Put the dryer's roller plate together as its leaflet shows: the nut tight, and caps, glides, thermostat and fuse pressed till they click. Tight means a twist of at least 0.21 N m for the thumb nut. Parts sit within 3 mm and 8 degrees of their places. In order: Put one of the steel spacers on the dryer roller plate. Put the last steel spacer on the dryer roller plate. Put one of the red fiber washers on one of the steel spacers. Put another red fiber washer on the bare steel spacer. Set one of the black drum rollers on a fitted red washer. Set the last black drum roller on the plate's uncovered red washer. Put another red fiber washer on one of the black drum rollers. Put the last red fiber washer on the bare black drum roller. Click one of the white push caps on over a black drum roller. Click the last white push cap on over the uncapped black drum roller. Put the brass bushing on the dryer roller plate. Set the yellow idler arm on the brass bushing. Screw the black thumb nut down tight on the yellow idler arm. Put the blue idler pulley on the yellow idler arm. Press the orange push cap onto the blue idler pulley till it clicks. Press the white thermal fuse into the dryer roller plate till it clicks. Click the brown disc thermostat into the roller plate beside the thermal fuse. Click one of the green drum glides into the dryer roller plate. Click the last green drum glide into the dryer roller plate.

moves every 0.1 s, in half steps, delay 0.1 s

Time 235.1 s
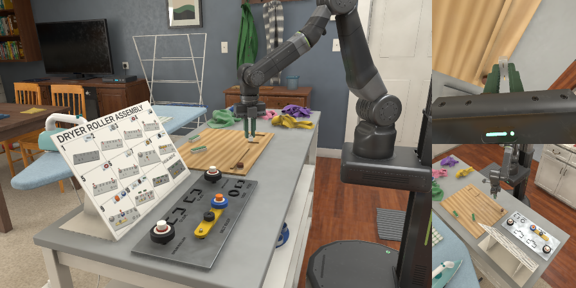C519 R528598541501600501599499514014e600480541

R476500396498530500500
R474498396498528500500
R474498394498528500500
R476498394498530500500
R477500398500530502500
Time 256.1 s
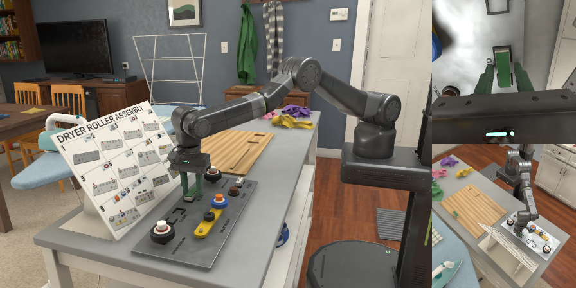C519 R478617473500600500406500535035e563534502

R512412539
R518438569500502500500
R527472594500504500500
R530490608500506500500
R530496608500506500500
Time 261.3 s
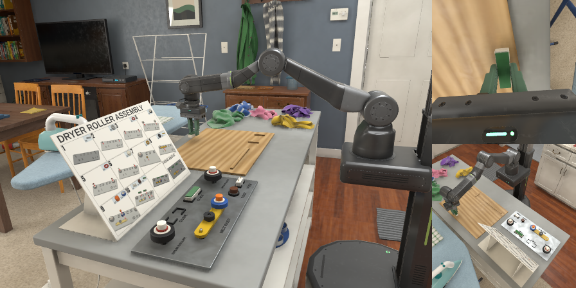C519 R472612609500600500414500551021e554532573

R549432469500494500500
R574458455500490500500
R586480448500490500500
R588492448500490498500
R587498446500490498500
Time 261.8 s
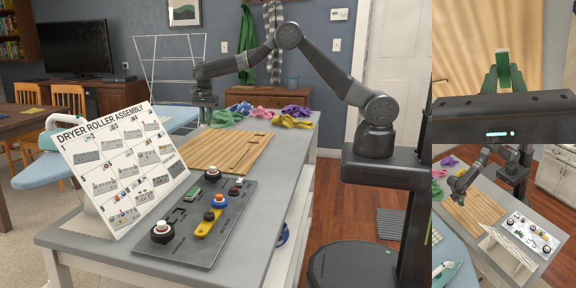C519 R489599598499600500411499545021e567508567

R587498446500490500500
R587498446500492500500
R586498448500492498500
R574498455500492498500
R559498465498492500500
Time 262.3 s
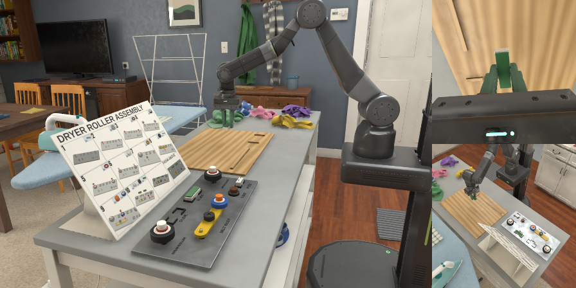C519 R512599584500600500407500537021e584491559

R534498481
R514500495
hold
hold
hold
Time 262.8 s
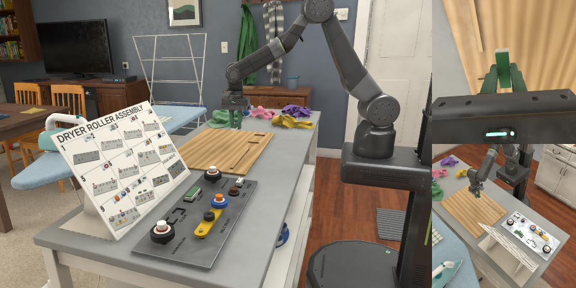C519 R518600580500600499406500534021e590487557

B500504500
B500511500
B500519500
R500498496502500500500 B499526500
B499533500
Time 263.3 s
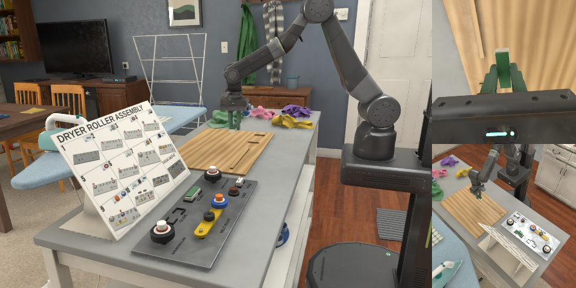C519 R516599575500600499406500534021e588487553

B499539500
B499545500
B499551500
B499556500
B498560500
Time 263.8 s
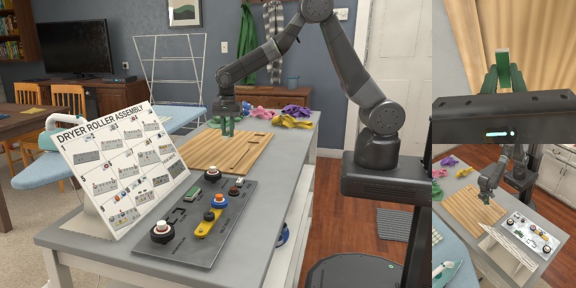C519 R508599552500600500406500534021e580487531

B498564500
B498567500
B499568500
B499569500
B498570500
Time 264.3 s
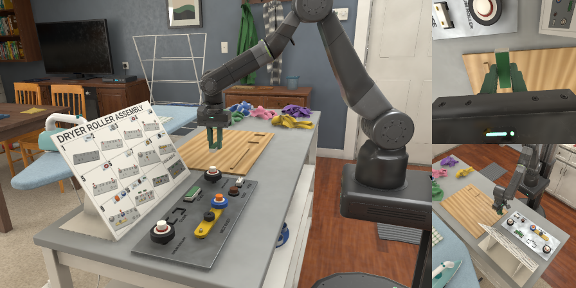C519 R495599518500600500406500534021e568487497

B498570500
B499569500
B499567500
B498564500
B498560500
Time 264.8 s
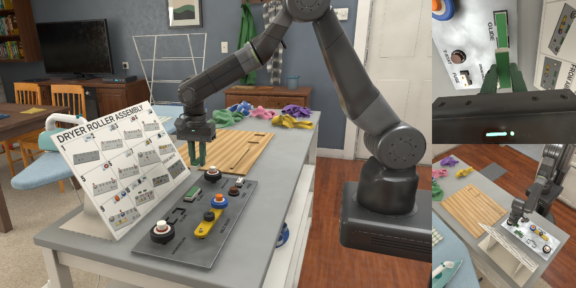C519 R482600482500600500406500534021e555487461

B499555500
B499550500
B499545500
B499539500
B499532500
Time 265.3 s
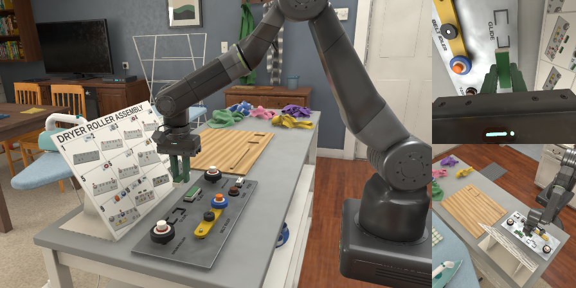C519 R472599455500600500406500534021e544487433

B499525500
B500518500
B500511500
hold
hold
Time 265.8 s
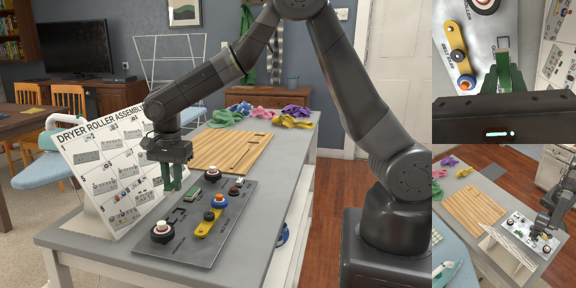C519 R468600445500600500406500534021e540487422

hold
hold
hold
hold
R500520500
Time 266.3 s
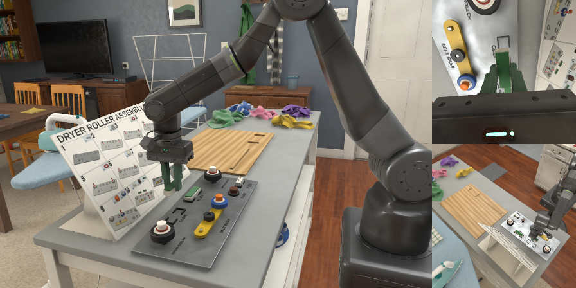C519 R469599445500600500406500534021e540487422

R498544498
R500558498
R502562500
R502552502
R502538502
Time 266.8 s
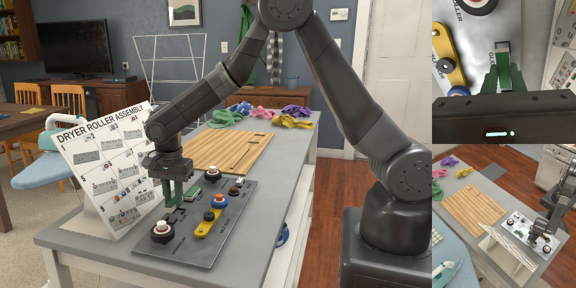C519 R468613445500600500406500534021e534491422

R502518500
R502504500
hold
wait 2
R502502500500502500500
R502506500
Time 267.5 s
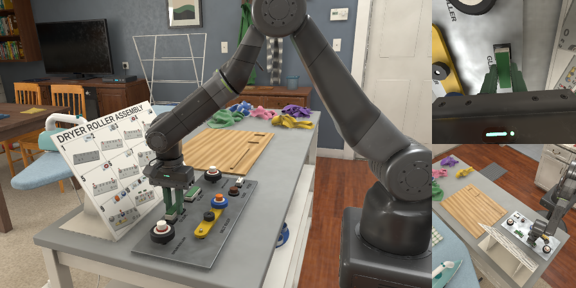C519 R468617445500600500406500535021e531494422

R502508500
R502508500
R502508500
R500508500
hold
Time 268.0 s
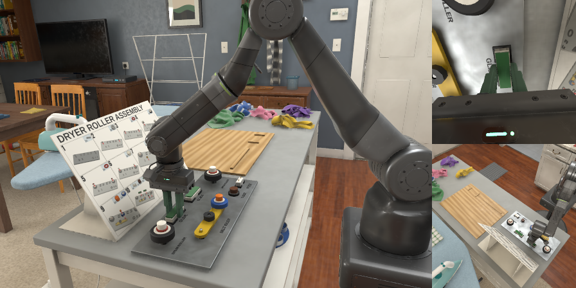C519 R468619445500600500406500535021e529495423

hold
hold
R502500500500500500515
R502500500500500502514
hold
R502498500500500500500
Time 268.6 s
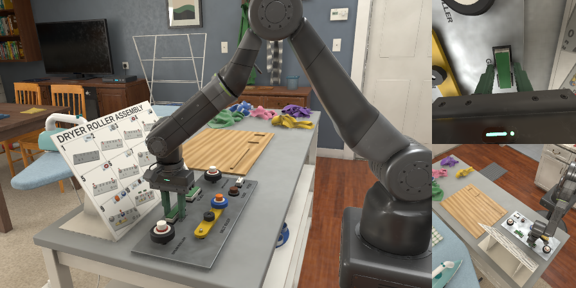C519 R468620445500600500406500535035e529495423

hold
hold
hold
R502464500
R502428502
R508400503
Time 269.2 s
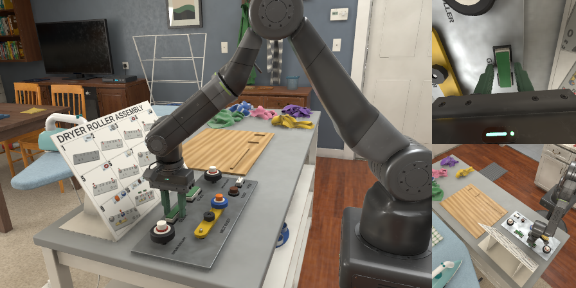C519 R468617445500600500406500535035e531494422

R516390503500504500540
R522404504500520500540
R527428506500538500540
R527448506500552500540
R527456506500560500540
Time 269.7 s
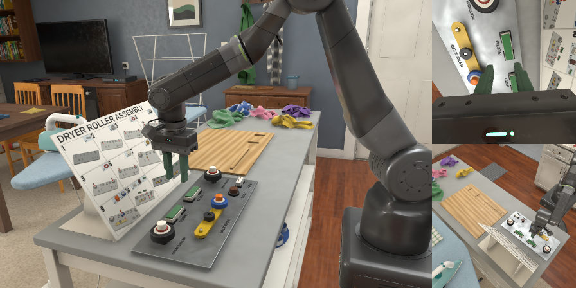C519 R472592446499600500413499549035e546483421

R533458507500562498540
R537456507500560498535
R539456507500560500500
R539456509500560500500
R541456508500560500500
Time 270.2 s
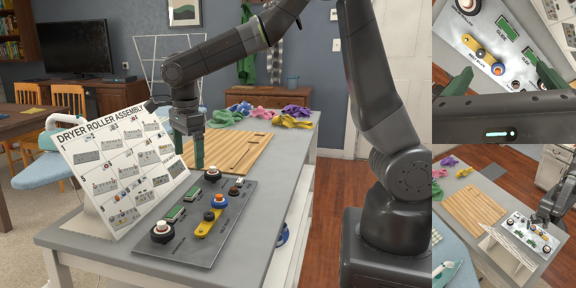C519 R481580448499600500454499589110e558477421

R539456507500562500500
R539456507500562500500
R539458507500560500500
R539460507500556500500
R533464505498550500500
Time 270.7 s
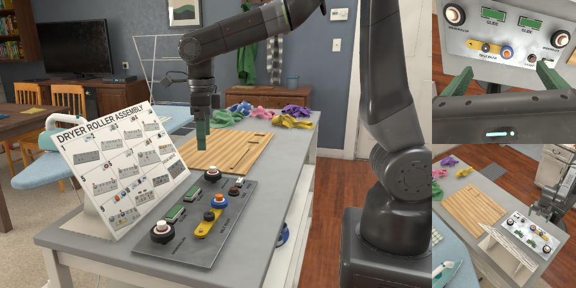C519 R492568450499600501511499599110e571472420

R520478504498530500500
hold
hold
hold
hold
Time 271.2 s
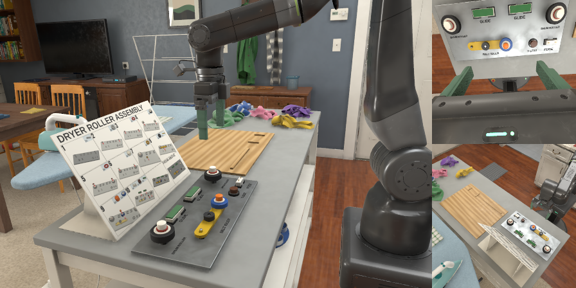C519 R496563451499600500535500594110e577471420

hold
hold
hold
hold
hold
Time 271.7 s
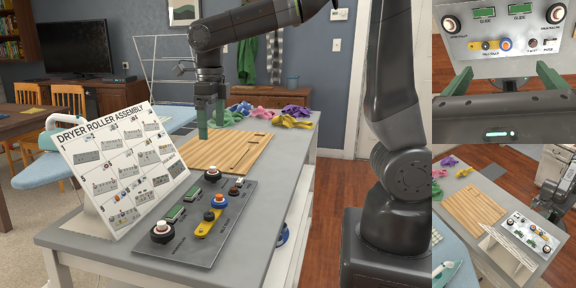C519 R496563451500600500534500594110e576471420

hold
hold
hold
hold
hold
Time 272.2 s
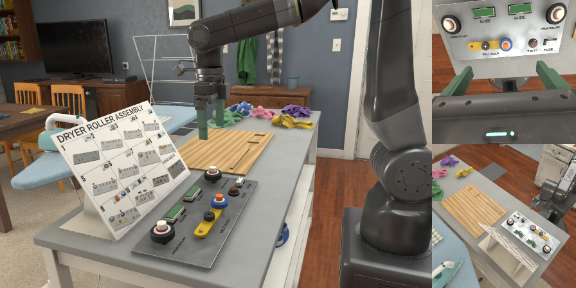C519 R496563451500600500534500594110e576471420

done
